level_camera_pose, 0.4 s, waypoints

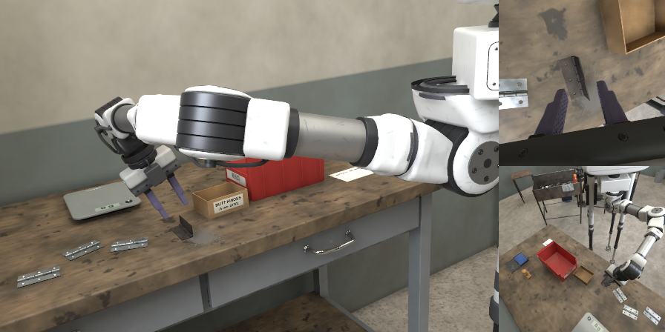R -197 347 887, 33 93 18, 81 -38 44, 40. Camera 413, -3 29 96, 100 9 0
R451587472533593518581462544040

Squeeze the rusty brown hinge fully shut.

R451587472533593518581463545040
